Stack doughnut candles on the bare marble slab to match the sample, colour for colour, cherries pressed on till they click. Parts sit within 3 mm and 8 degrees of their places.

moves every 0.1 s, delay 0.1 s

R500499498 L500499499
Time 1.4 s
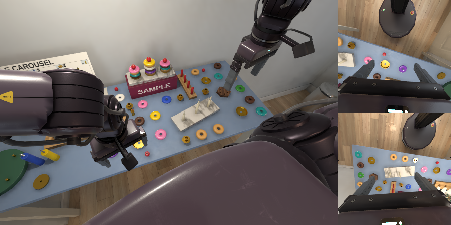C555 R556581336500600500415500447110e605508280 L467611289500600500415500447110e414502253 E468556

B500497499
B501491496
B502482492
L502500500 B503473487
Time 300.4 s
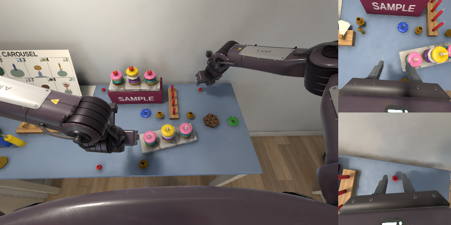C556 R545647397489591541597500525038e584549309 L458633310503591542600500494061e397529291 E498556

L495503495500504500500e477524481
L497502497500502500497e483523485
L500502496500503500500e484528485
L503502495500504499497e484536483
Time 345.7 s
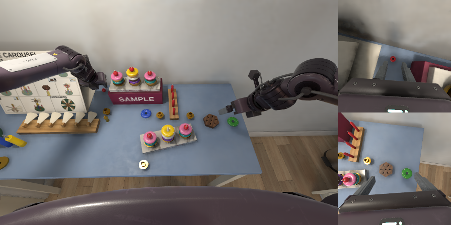C556 R566624338489590541597501525110e627545260 L408647392492591542598500518038e398551297 E498556

L498504501500500500500
L498504501
L497504501
L498505501
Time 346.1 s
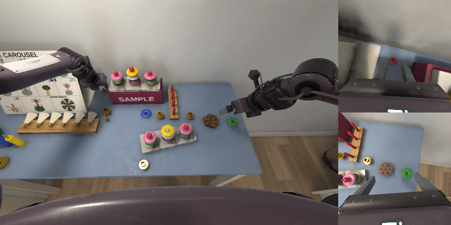C556 R566624338489590541597501525110e627545260 L407650393492591542598500518038e400552298 E498556

L498505501
L498504501
L498503501
L499503500
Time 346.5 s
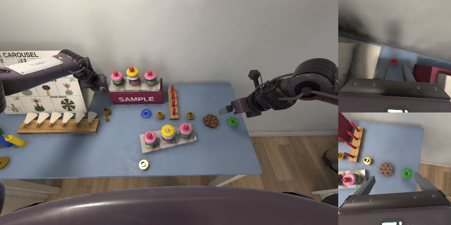C556 R566624338489590541597501525110e627545260 L406652394492591541598500518038e401554299 E498556

L499504500
L499505501
L499504501
L499504501
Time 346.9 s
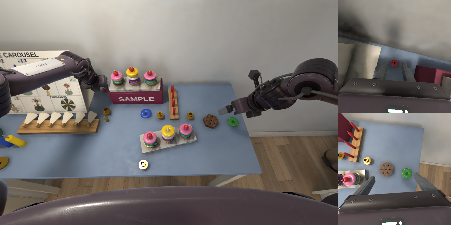C556 R566624338489590541597501525110e627545260 L406654395492591542598500518038e403556299 E498556

L499504501
L499504500
L499503501
L499503501
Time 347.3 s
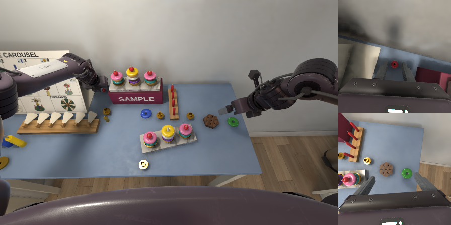C556 R566624338489590541597501525110e627545260 L405656396492591541598500517038e404558300 E498556

L499504501
L499503500
L500501499
hold
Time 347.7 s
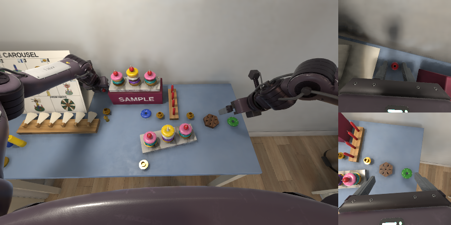C556 R566624338489590541597501525110e627545260 L405658397492591542598500518038e406560301 E498556

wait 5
L500498498500500500492
hold
hold
hold
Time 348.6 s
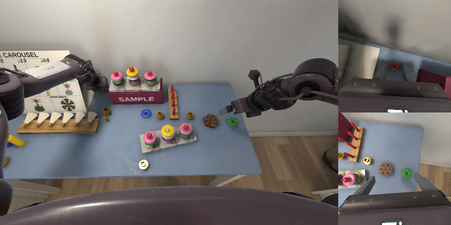C556 R566624338489590541597501525110e627545260 L405658397492591542598500518038e406560301 E498556

hold
hold
hold
L500499499500500500492
hold
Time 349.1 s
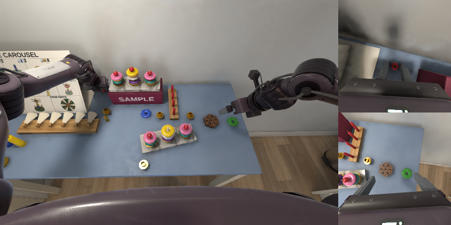C556 R566624338489590541597501525110e627545260 L405658397492591541598500518024e406560301 E498556

L500500498500500500492
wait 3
L500499498500500500492
hold
hold
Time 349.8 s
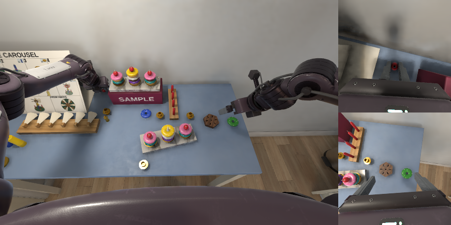C556 R566624338489590541597501525110e627545260 L405658397492591541598500518020e406560301 E498556

hold
L500497498
L500495497
L500493496
L501491495
L500489494e497491499
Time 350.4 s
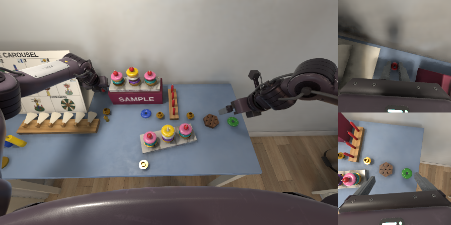C556 R566624338489591541597501525110e627545260 L405657396492591541598500517020e405558300 E498556

L501488493
L503487492
L504484492
L506482492
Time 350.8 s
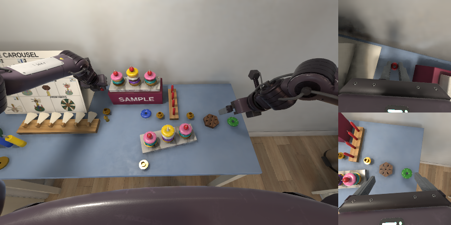C556 R566624338489590541597501525110e627545260 L406652394492591542598500518020e401553299 E498556

L506481491
L506479490
L505476489
L505475487
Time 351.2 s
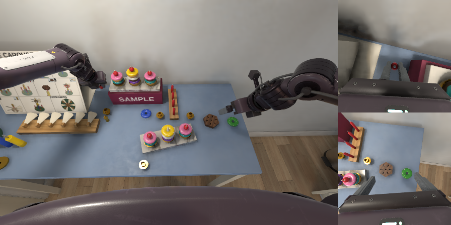C556 R566624338489590541597501525110e627545260 L409644391492591542598500517020e397548296 E498556

L506476483
L508478478
L511480472e488487486
L513483468
